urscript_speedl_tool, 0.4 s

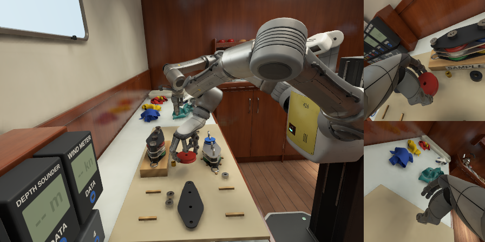R -51 334 1173, 0 100 0, 0 0 100, 52, tips 13 17 134, 26 85 136, 7 85 135, -11 43 71. L -8 364 692, 0 100 0, 83 1 56, 63, tips 12 -11 134, 26 -89 135, 7 -90 135, -11 -44 65. Base. Camera 1269, -2 32 95, 100 6 0

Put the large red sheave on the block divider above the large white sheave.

speedl(in_tool([0.000, 0.000, 0.000, 0.00, 0.00, 0.00]), a=5) # right
rq_move(127) # right
set_thumb([0.000, 0.000, 0.000]) # right
set_index([0.000, 0.000, 0.000]) # right
set_middle([0.000, 0.000, 0.000]) # right
set_ring([0.000, 0.000, 0.000]) # right
speedl(in_tool([0.020, 0.214, -0.085, -0.01, 0.00, 0.58]), a=5) # left
rq_move(136) # left
set_thumb([0.000, 0.000, 0.000]) # left
set_index([0.000, 0.000, 0.000]) # left
set_middle([0.000, 0.000, 0.000]) # left
set_ring([0.000, -0.003, -0.007]) # left
set_base([0.000, 0.000, 0.000])
